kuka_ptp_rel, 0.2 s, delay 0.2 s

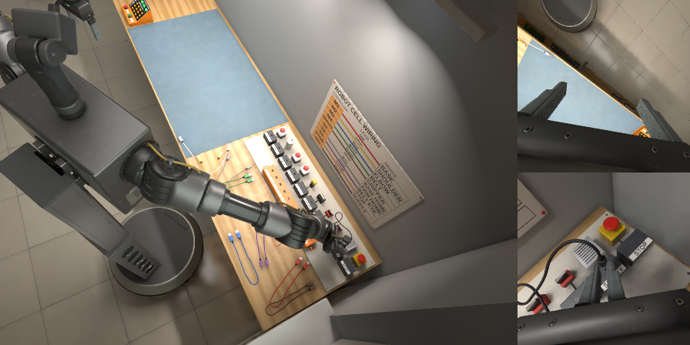R joints 57 66 -119 59 -14 -25 -25, 429 -803 107, 32 -59 -74, -88 -47 0, 11. L joints -15 128 20 128 -67 29 146, 368 435 512, 0 0 -100, 0 100 0, 110. Torso joints 924. Base. Camera -103 -584 1360, 42 18 -89, 59 -80 11

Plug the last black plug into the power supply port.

R: PTP_REL {A1 -0.08, A2 -0.14, A3 0.01, A4 -0.30, A5 -0.01, A6 0.20, A7 0.03}
R: GRIP(0.0)
L: PTP_REL {A1 -0.15, A2 0.13, A3 0.10, A4 -0.06, A5 0.08, A6 0.03, A7 0.09}
